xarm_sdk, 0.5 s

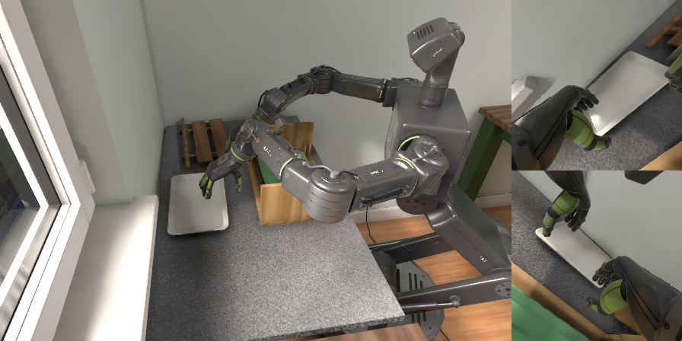R 554 98 101, 7 5 -100, 83 55 8, 33, tips 15 23 125, 21 71 125, 4 70 125, -13 71 122, -27 73 109. L 556 266 100, -3 -1 -100, -96 -29 4, 70, tips 15 -4 124, 21 -89 126, 4 -89 125, -13 -90 121, -28 -91 108. Base. Camera 228 1019 763, 23 -77 -59, -96 -28 -1
right.set_servo_cartesian([553.6, 98.3, 101.0, 175.1, -0.4, 123.3])
right.set_gripper_position(290)
right.move_thumb(15.0, 22.8, 124.6)
right.move_index(20.8, 70.7, 125.1)
right.move_middle(4.0, 70.5, 125.4)
right.move_ring(-12.7, 70.5, 122.1)
right.move_little(-27.4, 73.0, 108.9)
left.set_servo_cartesian([556.3, 266.4, 100.4, 177.9, -0.2, -73.1])
left.set_gripper_position(619)
left.move_thumb(15.0, -4.2, 124.1)
left.move_index(20.9, -89.1, 125.7)
left.move_middle(4.0, -89.1, 125.3)
left.move_ring(-12.7, -89.5, 121.3)
left.move_little(-27.8, -91.4, 108.5)
base.move(0.0, 0.0, 0.0)

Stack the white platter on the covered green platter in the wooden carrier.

right.set_servo_cartesian([573.3, 180.0, 86.7, 170.7, -2.0, 117.3])
right.set_gripper_position(292)
right.move_thumb(14.6, 22.8, 124.8)
right.move_index(20.7, 70.7, 125.1)
right.move_middle(3.9, 70.6, 125.9)
right.move_ring(-12.7, 70.6, 122.0)
right.move_little(-28.0, 72.2, 109.5)
left.set_servo_cartesian([671.1, 262.4, 85.5, 176.6, -0.6, -68.0])
left.set_gripper_position(622)
left.move_thumb(15.1, -4.2, 124.5)
left.move_index(20.8, -88.9, 125.6)
left.move_ring(-12.7, -89.6, 121.3)
left.move_little(-27.7, -91.3, 108.4)
